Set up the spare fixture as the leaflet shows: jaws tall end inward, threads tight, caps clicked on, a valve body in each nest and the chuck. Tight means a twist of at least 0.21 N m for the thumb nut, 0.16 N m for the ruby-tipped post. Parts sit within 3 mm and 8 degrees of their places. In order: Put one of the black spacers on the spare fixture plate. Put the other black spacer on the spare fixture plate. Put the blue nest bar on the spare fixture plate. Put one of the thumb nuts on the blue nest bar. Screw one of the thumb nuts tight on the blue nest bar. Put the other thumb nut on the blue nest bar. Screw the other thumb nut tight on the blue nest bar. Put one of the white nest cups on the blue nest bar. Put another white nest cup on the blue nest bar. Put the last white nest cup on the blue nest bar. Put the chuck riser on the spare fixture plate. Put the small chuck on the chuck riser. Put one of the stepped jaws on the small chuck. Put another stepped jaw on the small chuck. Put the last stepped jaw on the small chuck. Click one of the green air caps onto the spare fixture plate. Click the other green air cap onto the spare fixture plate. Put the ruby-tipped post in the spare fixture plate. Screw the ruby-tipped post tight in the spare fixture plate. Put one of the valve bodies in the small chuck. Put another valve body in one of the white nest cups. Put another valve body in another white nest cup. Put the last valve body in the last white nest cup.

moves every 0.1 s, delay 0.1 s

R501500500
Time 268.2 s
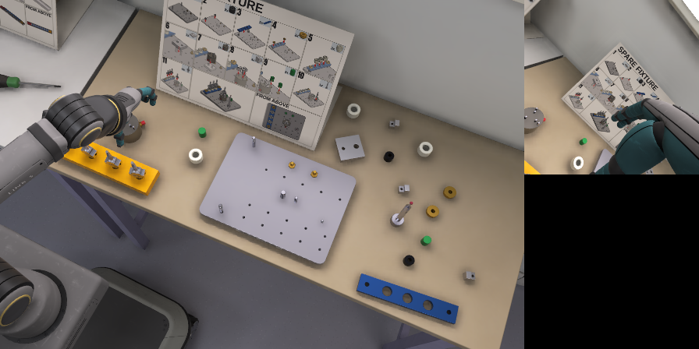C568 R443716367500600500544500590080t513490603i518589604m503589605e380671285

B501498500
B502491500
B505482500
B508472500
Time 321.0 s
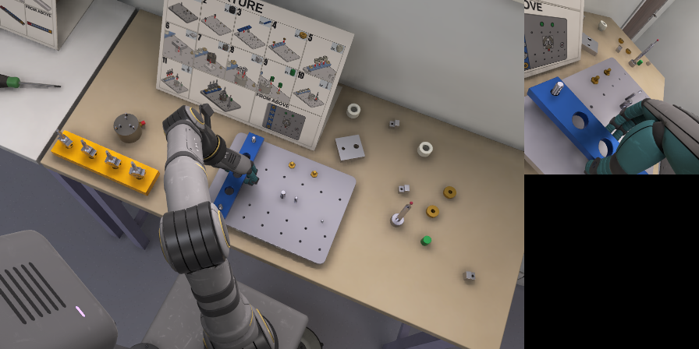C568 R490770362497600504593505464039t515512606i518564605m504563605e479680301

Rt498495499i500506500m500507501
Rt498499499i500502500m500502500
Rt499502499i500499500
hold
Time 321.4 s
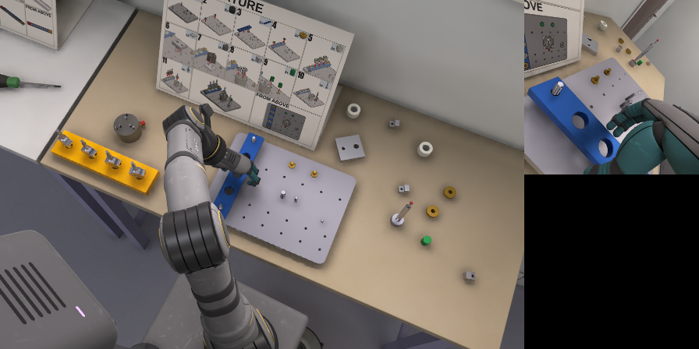C568 R490770362497600504593505464049t513509604i518570605m504570605e479680301

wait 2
R501495500
R501490500
R501483500
R501477500
R502471500499499500500
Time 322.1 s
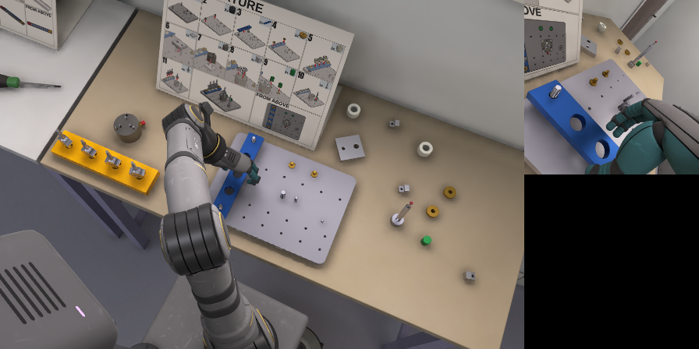C568 R490767362497600504593505464048t513509604i518570605m504570605e479680300

R505466501499497499500
R513463501499492499500
R523464502500487499500
R531471501500482499500
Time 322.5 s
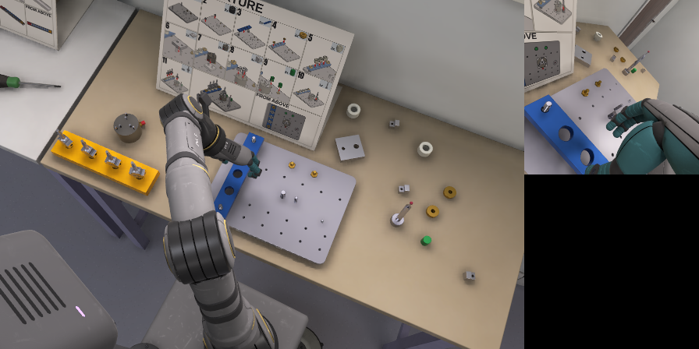C568 R491757362497600504594504467048t513509604i518570605m504570605e481677296

R536478501500478499500
R537483502500476498500
R538485502500476498500
R539486503500476498500
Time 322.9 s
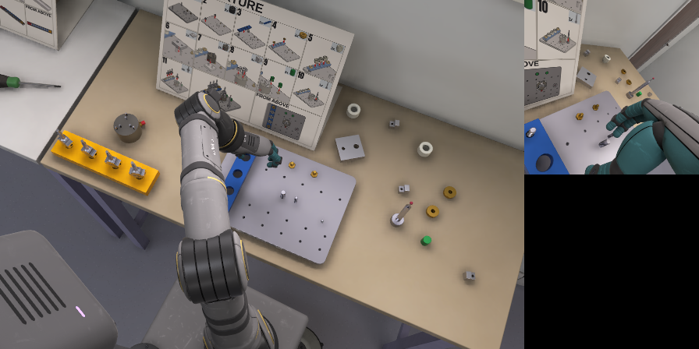C568 R502748363498600503600503492048t513509604i518570605m504570605e488673287

R540486503499477499500
R539486503499476499500
R539486503499476499500
R539486502500476499500
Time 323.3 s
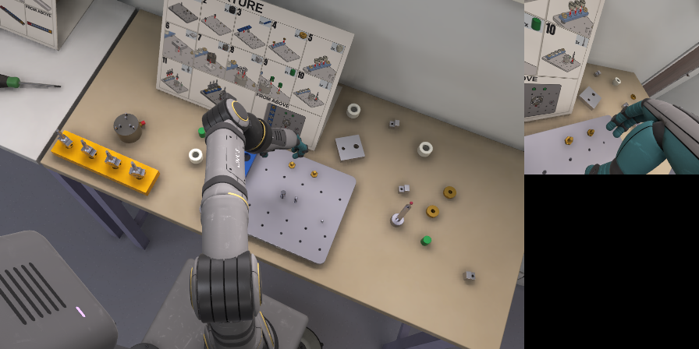C568 R513744364498600502599502515048t513509604i518570605m504570605e491672282

R539486502500476499500
R539486502500476499500
R539487501500477499500
R539489500500477499500
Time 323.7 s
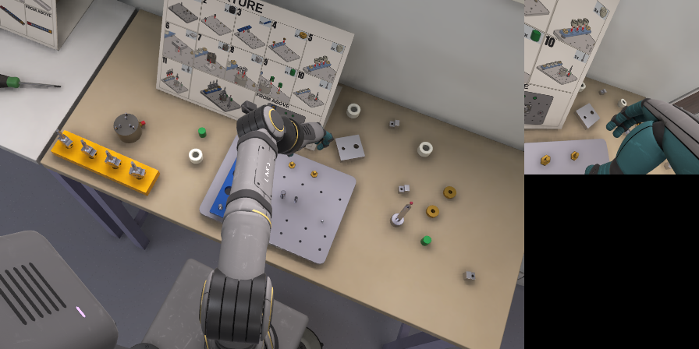C568 R526740364499600501591501541048t513509604i518570605m504570605e495671276

R539490499500476499500
R539493498500476499500
R539494497500476500500
R540496495500476500500
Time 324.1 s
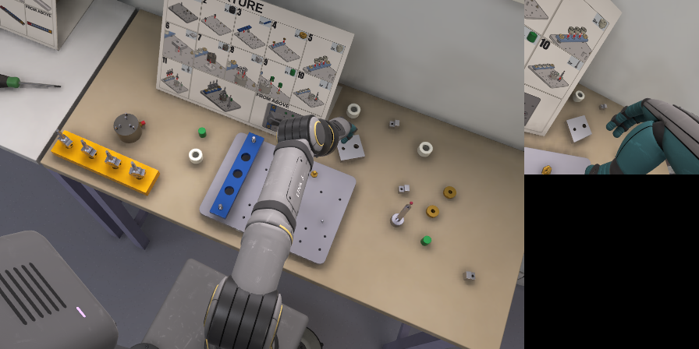C568 R539737364499600500575500566048t513509604i518570605m504570605e497671273

R540498494500476500500
R541499492500476499500
R541499491500476499500
R541498491500476499500
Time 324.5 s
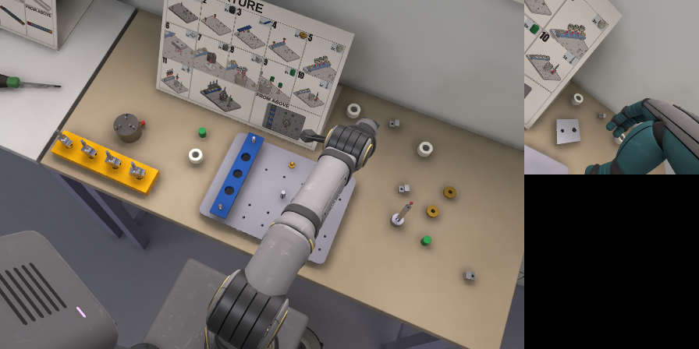C568 R552736362499600499555501583048t513509604i518570605m504570605e498671277

R540498491500476499500
R539499493501475500500
R539500493501475500500
R539501493502475500500
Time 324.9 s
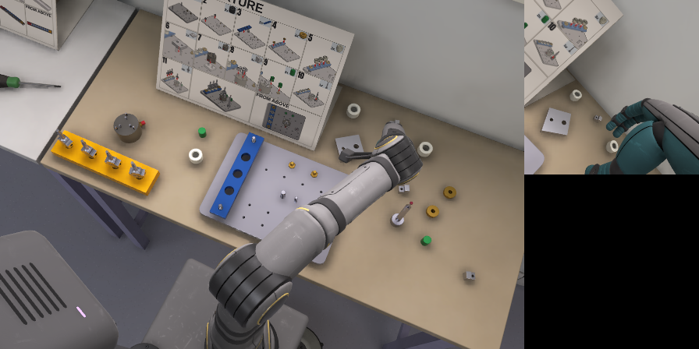C568 R563736359500600499535501594048t513509604i518570605m504570605e499673285

R541502491501476500500
R543506488501476500500e537524534
R545511484500476500500
R545519479500478500500
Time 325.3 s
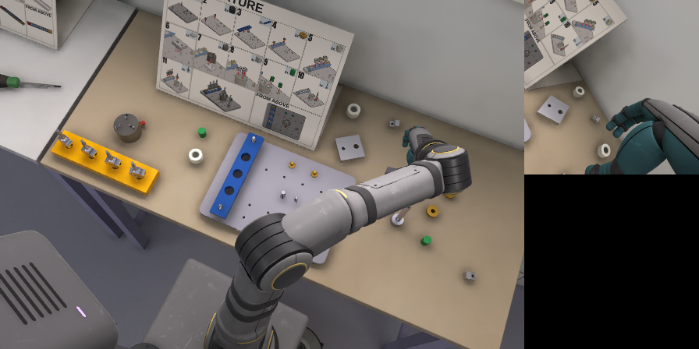C568 R578736356500600499505501600048t513509604i518570605m504570605e511681299

R544526475500481500500
R540533473501485500500
R535538474501488500500
R527543478501491500500
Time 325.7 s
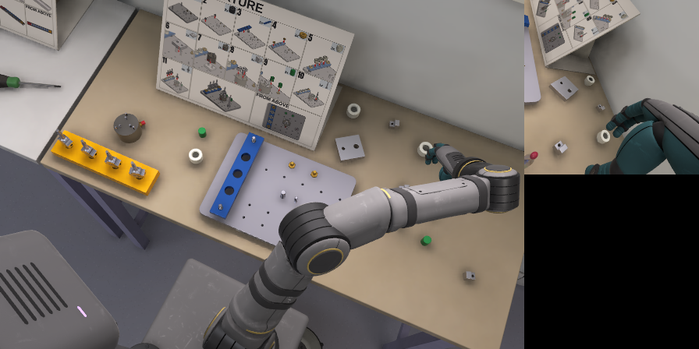C568 R591743349500600499485501599048t513509604i518570605m504570605e523688303

R518547484500494500500
R510546490
R503543495e508513507
R500537498500499499500
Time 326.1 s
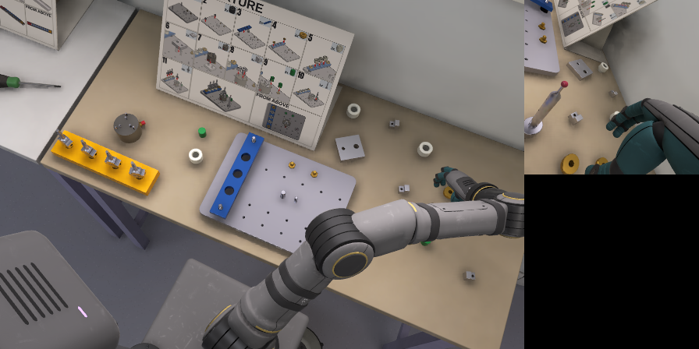C568 R598758343499600500477500597048t513509604i518570605m504570605e532696303

R499531500
R499524501
R499518501
hold
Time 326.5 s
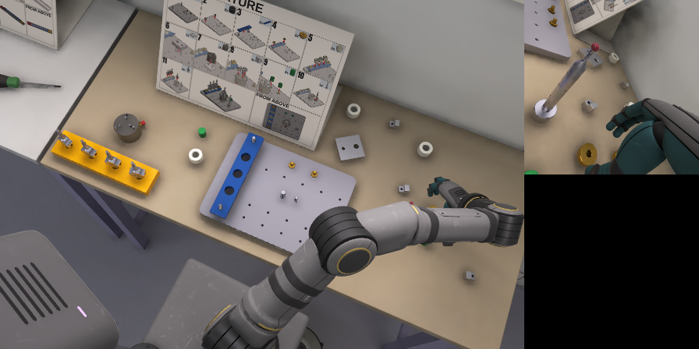C568 R598769343500600500476500597048t513509604i518570605m504570605e534699305

R500505500
hold
hold
hold
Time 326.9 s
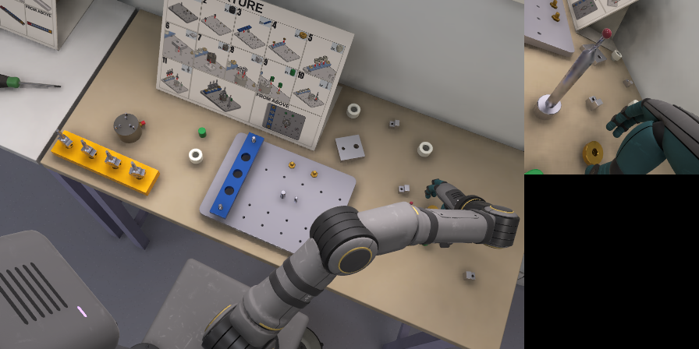C568 R598772343500600500476500597048t513509604i518570605m504570605e534700305

hold
hold
hold
R499500500
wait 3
R500503500t499503500i500497500m500497500
R501507500t500504500i500498500m500499500
R501510499500501500500t500515498i500491499m500495499
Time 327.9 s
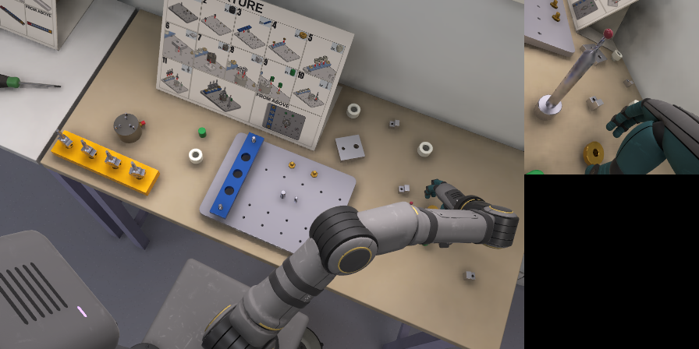C568 R598772343500600500476500597047t513509604i518569605m504570605e534700305

R501512499t500501500i500499500m500499500
R501511499t501512499i500491499m500495500
R500509500t500495501i500502500m500499501
R500507500
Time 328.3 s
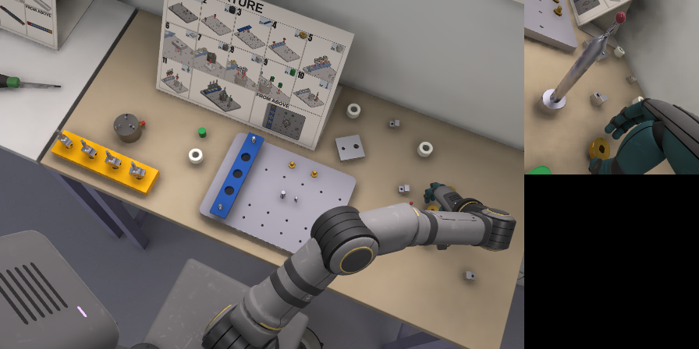C568 R598776343500600500477500597035t513517604i518564605m504566605e535701306

R500505500
hold
hold
hold
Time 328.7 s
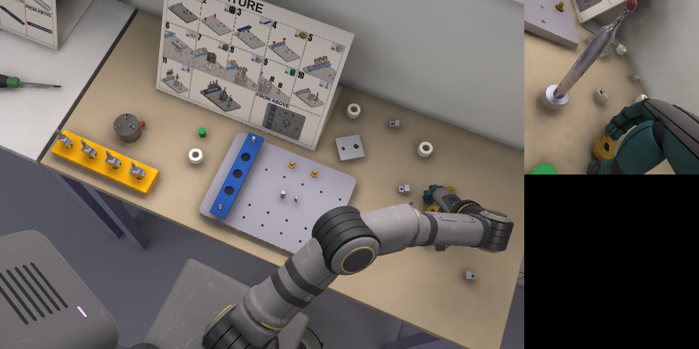C568 R598778343500600500477500597040t513513604i518566605m504565605e535701306

Rt501506500i500493500m500495500
Rt501515500i500490500m500490500
R500500500
Rt501510500
Rt501510499i500496500m500497499
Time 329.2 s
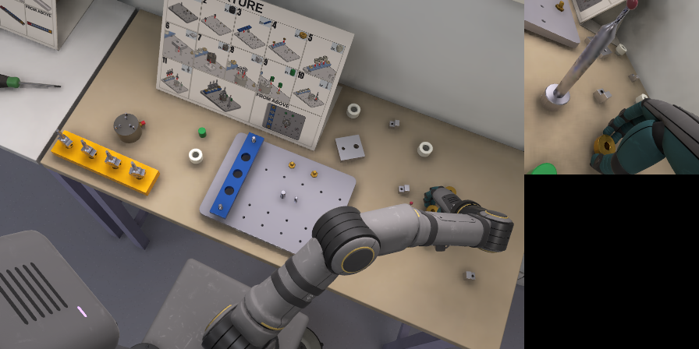C568 R598778343500600500477500597023t514523605i518558605m504558606e535702306

Rt501515497i500494500m500495498
Rt501519495i499491499m500493497
Rt501521494i499489499m500491497
Ri499487497m500489496
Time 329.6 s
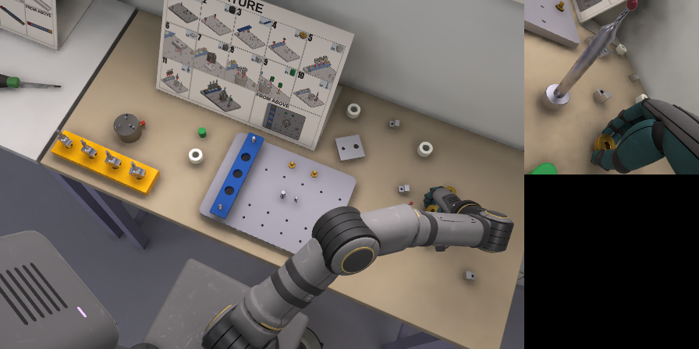C568 R598778342500600500477500597020t514525606i518558606m503558606e535701306

Rt500520494i499486496m501488496
hold
hold
hold
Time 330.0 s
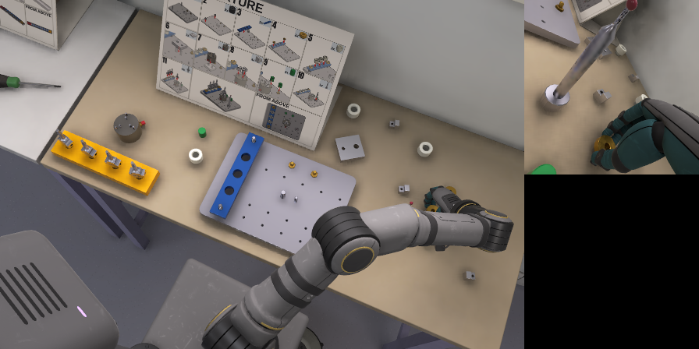C568 R598778343500600500477500597019t514524606i517556606m503556606e535701306

R501497500
R501492500
R501485500
R500478500
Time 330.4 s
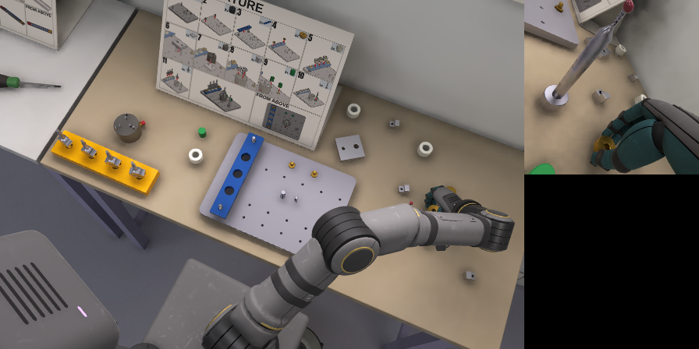C568 R598776343500600500477500597019t514524606i517556606m504556606e535701306

R499471500
R500465500
R500458501
R499452502500499501500e492489496
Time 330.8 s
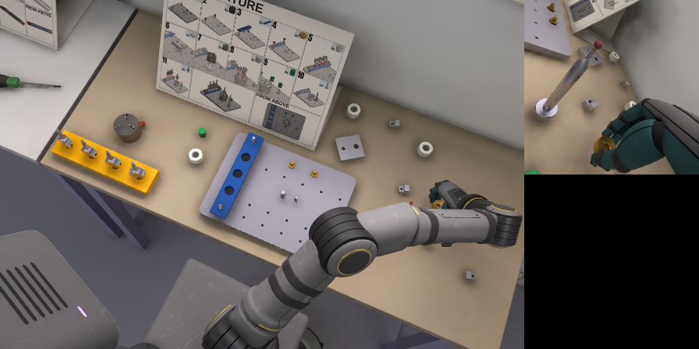C568 R598767343500600500477500597019t514524606i517556606m504556606e534698304

R494448506
R487448510
R477452517500499500500
R469458523500498500500
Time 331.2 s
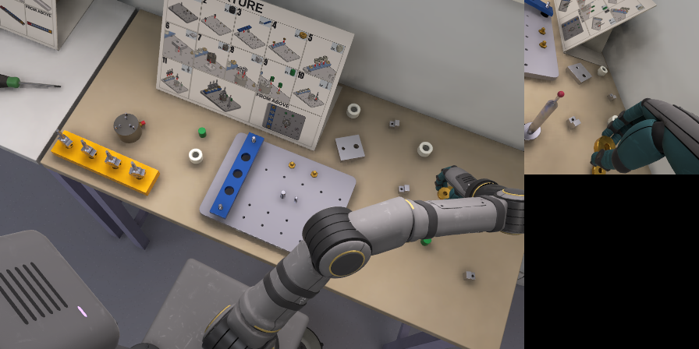C568 R595749345500600500476500597019t514524606i517556606m504556606e529692303

R462465528500497500500
R457471530500495500500
R453479529500492500500
R449485526500488500500e472486499
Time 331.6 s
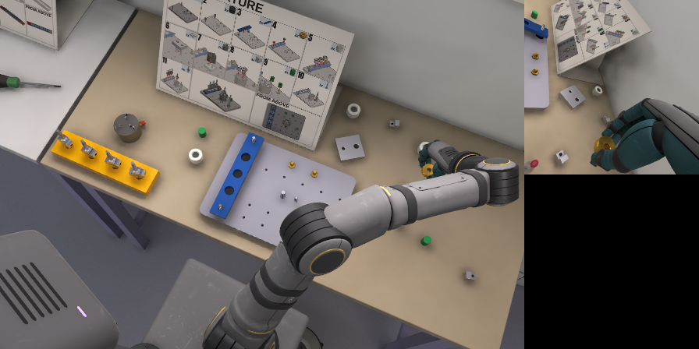C568 R582739354500600500471500596019t514524606i517556606m504556606e519686302

R447492522500484501500
R445497519500480501500
R445501516500478501500
R445503514500476500500
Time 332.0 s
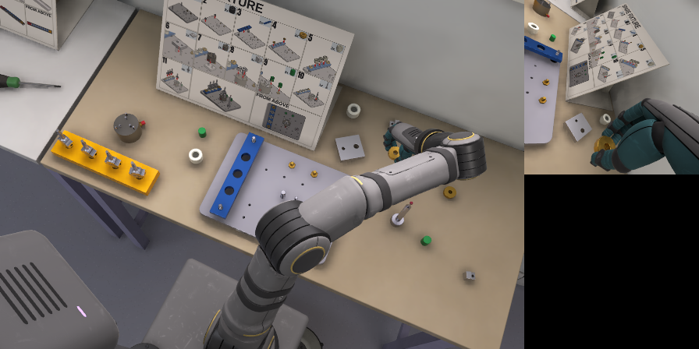C568 R564737361500600500453500588019t514524606i517556606m504556605e512682301

R445505513500476500500
R445505513500476500500
R444505514500476500500
R444506514500476500500
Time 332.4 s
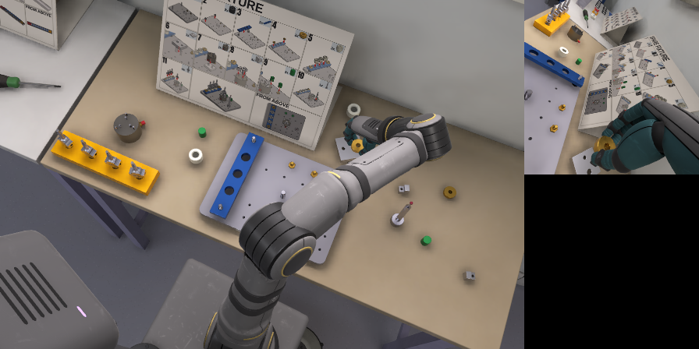C568 R548739365500600500433500575019t514524606i517556606m504556605e508680300

R444507514500476501500
R445509515500476501500
R446512516500476501500e487503510
R446514518500477500500
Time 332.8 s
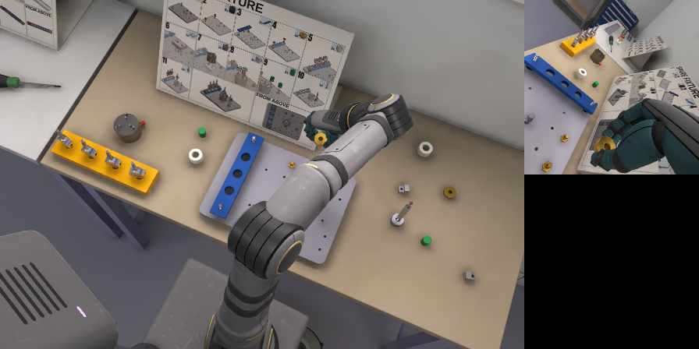C568 R530741370500600500416500554019t514524606i517556606m504556605e504679300

R446516519500477500500
R447517520500478500500
R449517519500479500500
R453518518500481500500
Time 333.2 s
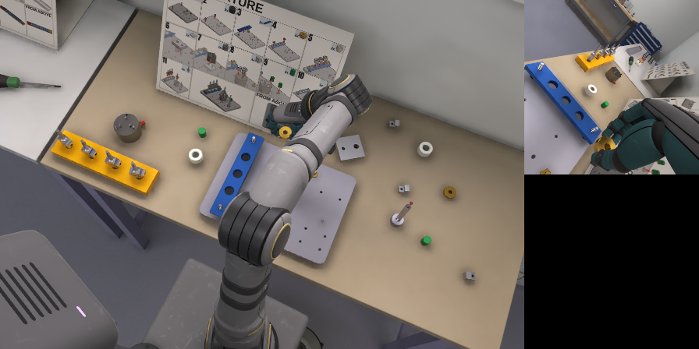C568 R511747377500600500404500528019t514524606i517555606m504556605e499682306

R460520515500483500500
R469522511500487501500
R480524507500492501500
R490524503
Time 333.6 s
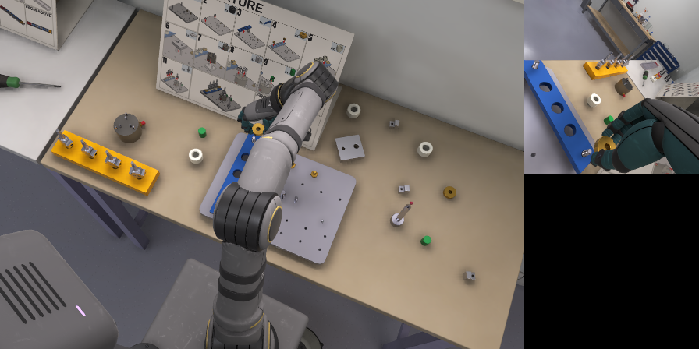C568 R499754381500600500401500512019t514524606i517555606m504556605e497685311

R497521501
R500516500
R501509500
hold
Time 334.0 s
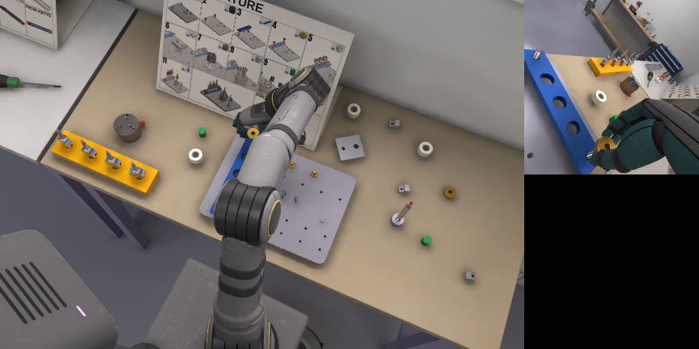C568 R498760381500600500401500511019t514524606i517555606m504556605e497687313

hold
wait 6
R502500500499499500500
R502502500
R502503500
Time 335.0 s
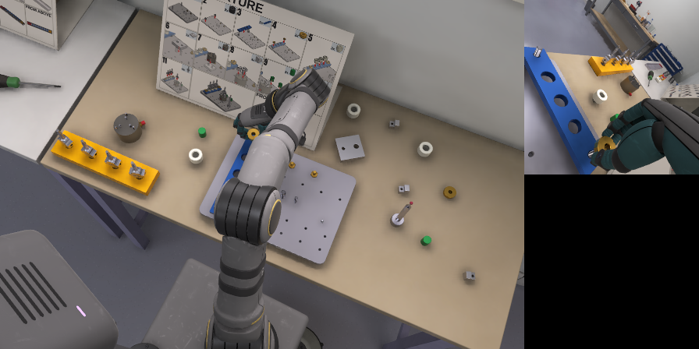C568 R498761381500600500401500511019t514524606i517555606m504556605e497687313

R501503500499500500500
R500503500
R500503500
R500503500
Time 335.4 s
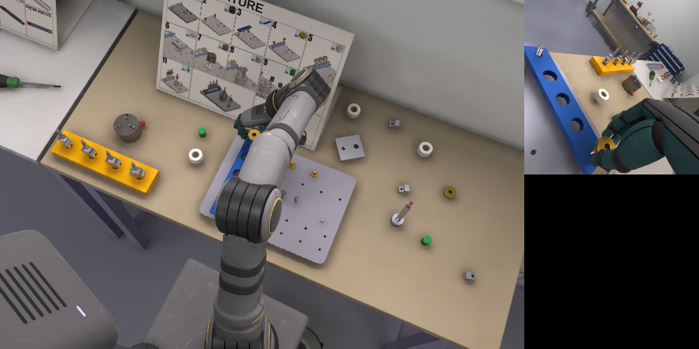C568 R498762381500600498401500511019t514524606i517555606m504556605e497688314

R501503499
hold
R501502499
hold
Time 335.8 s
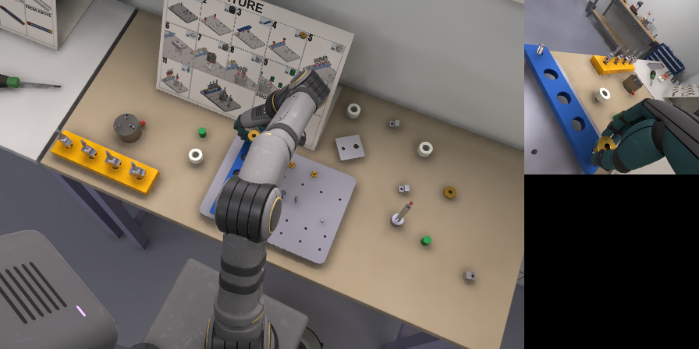C568 R498763381500600498401500511019t514524606i517555606m504556605e497688315

hold
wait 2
R500500500
R500502501499500500500
R500503501
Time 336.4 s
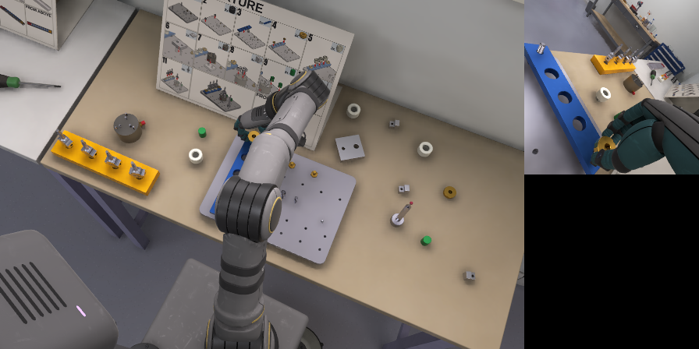C568 R498763381500600498401500511019t514524606i517555606m504556605e497688315

R500504500
R500503500
R500503500
hold
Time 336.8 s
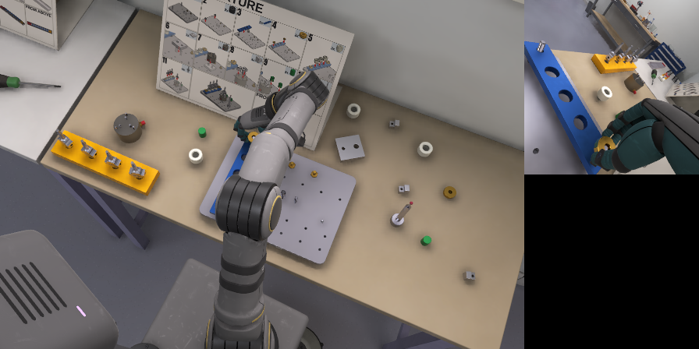C568 R498765381500600497401501511019t514524606i517555606m504556605e497689315

hold
R500501500
R500502500
R500503500
R500504500
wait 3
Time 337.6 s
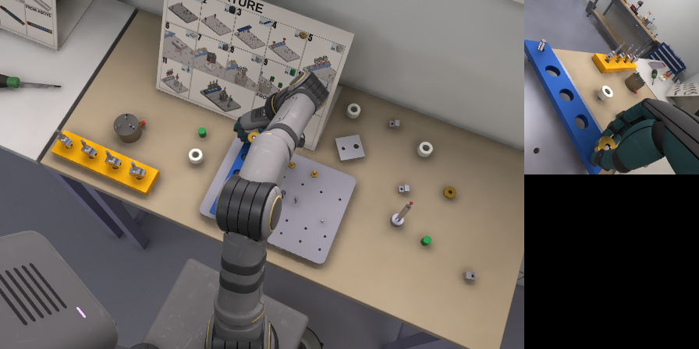C568 R498765381500600498401500511019t515524606i517555606m504555605e497689316

R500502500499505500500e495499499
R500502500499510500500
R500501500500516500500
R500501501500521500500
R500501501500523500500
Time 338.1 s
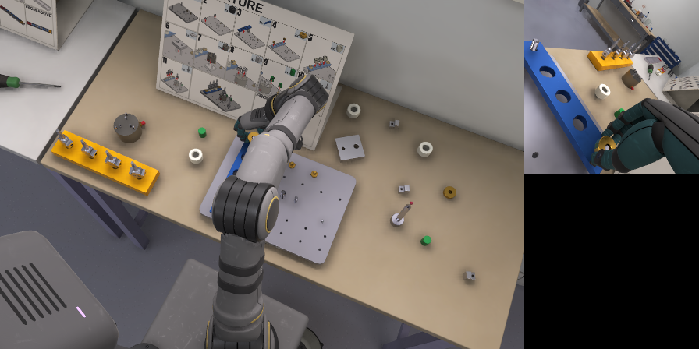C568 R498765381500600497402501519019t514523606i517554606m504555605e496688314

R500501501500525500500
R500501501500525500500
R500501501500525500500
R500501501500525500500
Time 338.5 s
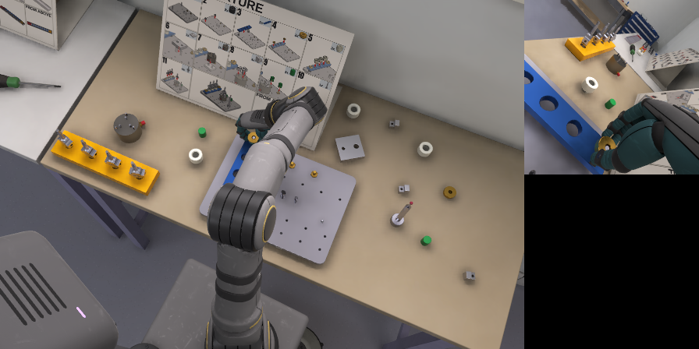C568 R498765381499600497412501547019t514523606i517554606m504555605e495683308

R500501501500525500500
R501501501500525500500
R501501501500525500500
R501501501500525500500
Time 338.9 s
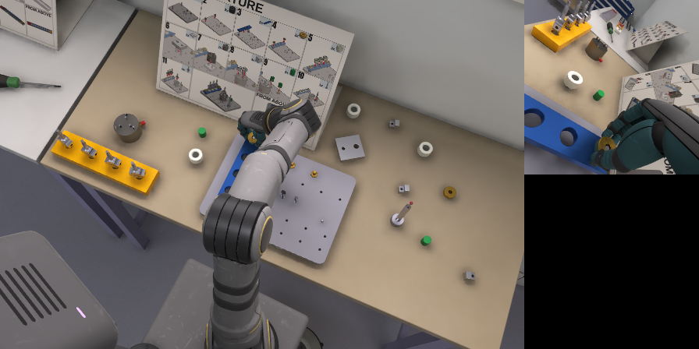C568 R497765382498600498428500569019t514523606i517554606m504555605e493680303

R501501501500525500500
R501500500500525500500
R501500500500525500500
R501500501500525500500
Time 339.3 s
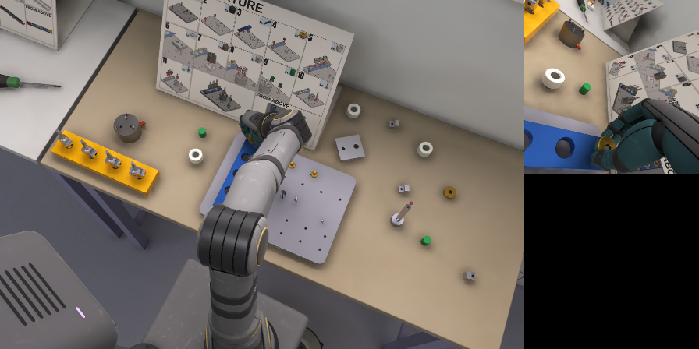C568 R497765382498600498446501584019t514523606i517554606m504555605e492678299

R501500501500525500500
R501501501500525500500
R501501500500525500500
R501501500500525500500
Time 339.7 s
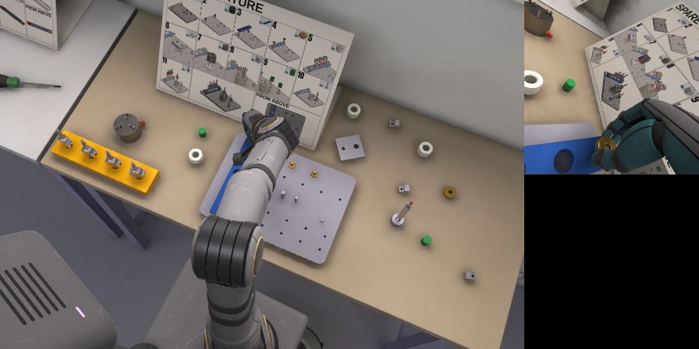C568 R497765382497600498472501596019t514523606i517554606m504555605e490676295

R501501500500525500500
R501501500500525500500t497509496i501502499m499500500
R501501500500525500500t497512495i501503499e477502498
R501501501500525500500i502504499
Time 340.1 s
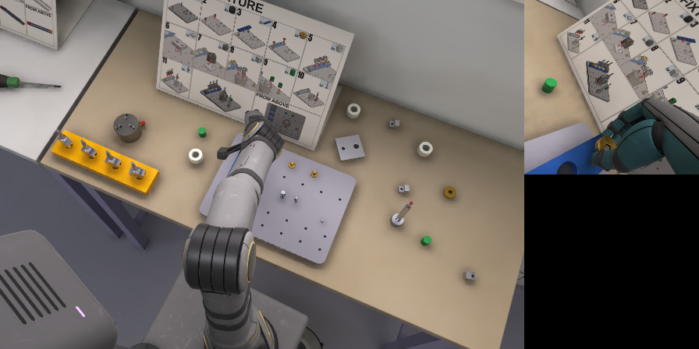C568 R497765382497600499500501600019t514524606i517555606m503556605e488675292

R502501502500524500500t499516493i501501499m500497499
R502499502500521500500t500520493i500498500m501494498
R502499502500518499500t501523493m502491497
R502499502500512499500
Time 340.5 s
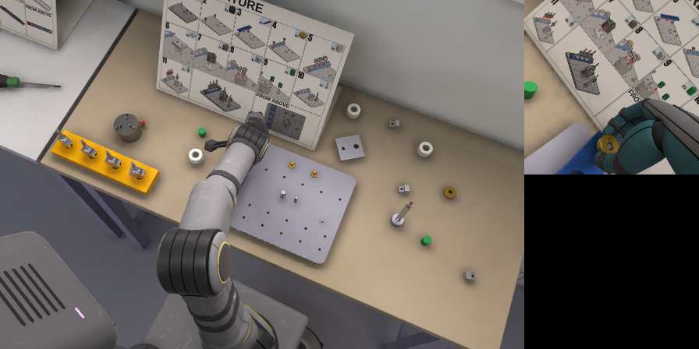C568 R497766382496600500526501597020t511525604i519558604m503559606e478676292

R502499502
Rt498506499i498496500m499495499
Rt499508499i497494501
Rt500511498i497492500
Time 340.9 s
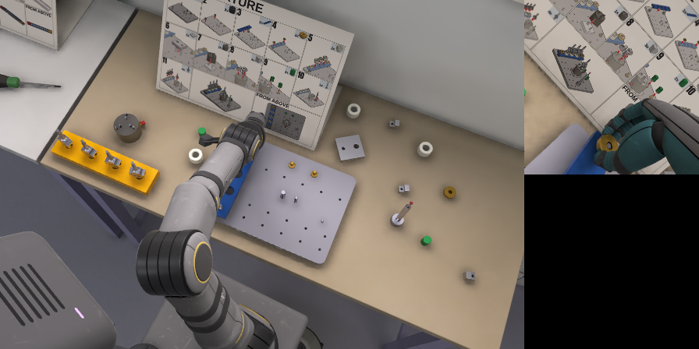C568 R497765382497600500536501593021t511524605i518557606m504559606e472678292

Rt501516496i498492499
R502500500500502500500t502519495i500492498
R503501500500507500500t502519494i502496498
R503501501499513500500
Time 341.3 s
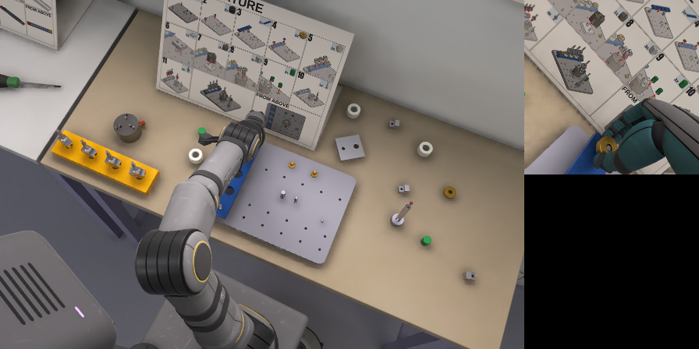C568 R497765382497600501536501593020t510524606i516556607m503558606e472678292

R503500501499519500500
R503500502500523500500
R503499502500525500500t499505498i499499499
R503500502500526500500t500509497i499498499
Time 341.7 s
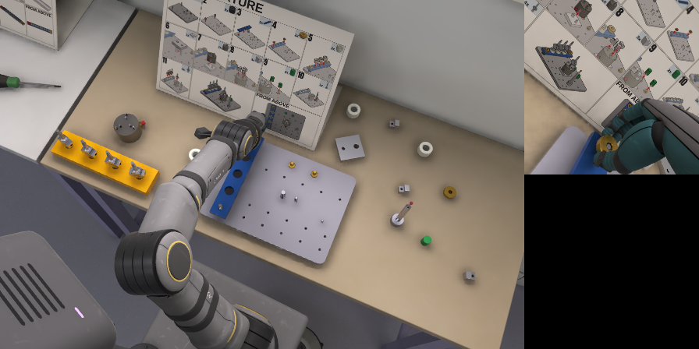C568 R497765382497600501552501585020t511525605i518556606m503559606e463682293

R503500501500526500500t501513496i498497499
R503500500500526499500t502517494i499496499
R503500500500526499500t503520493
R503500500499526499500t503523492i500495499
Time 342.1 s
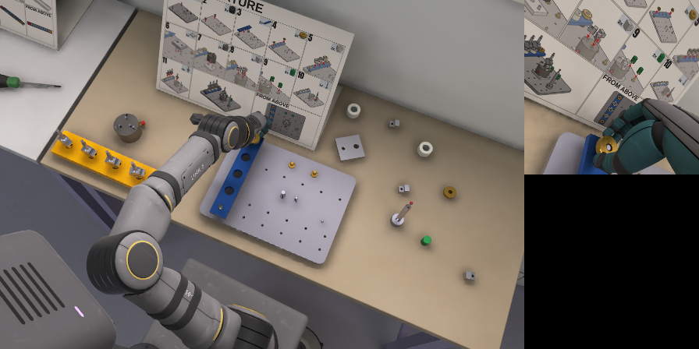C568 R497765383497600502574501567020t511524605i517556605m503558606e451692295

R503500501500527500500
R503500501499527500500
R503500500500526500500
R504500500499526500500
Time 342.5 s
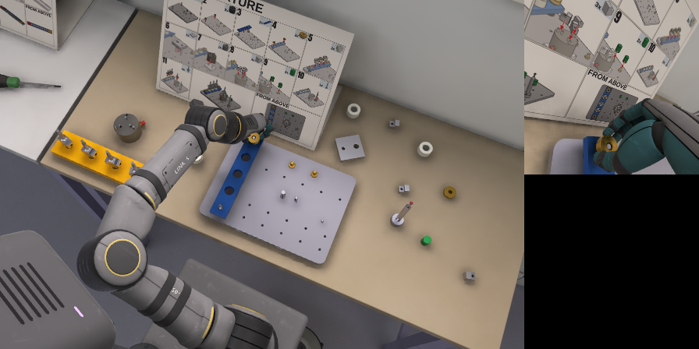C568 R497765383498600503591500542020t512526605i517557605m503559606e444701298

R504500500499526500500
R504500500499526500500
R504500499499526500500
R504500499500526501500
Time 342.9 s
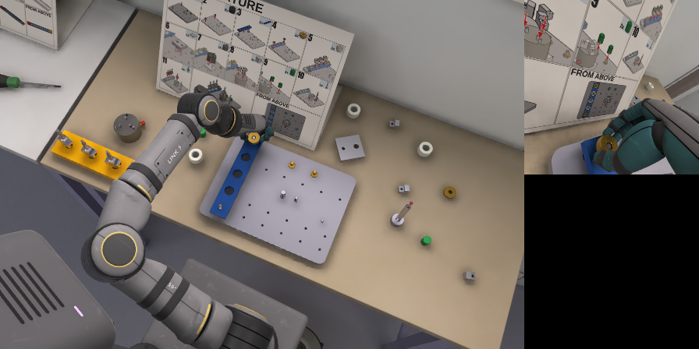C568 R497765383499600503599500515020t512526605i517557606m503559606e443709303

R504500499500527501500
R504500499499527501500
R504500499499526500500
R504500499499526500500
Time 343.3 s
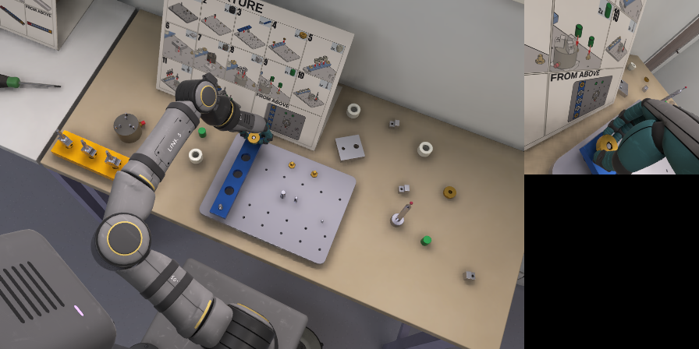C568 R498765383500600504599501486020t513526605i517558606m503559606e444713309

R504500498499526500500
R504500498499527501500
R504500498499527501500
R503500498499525501500
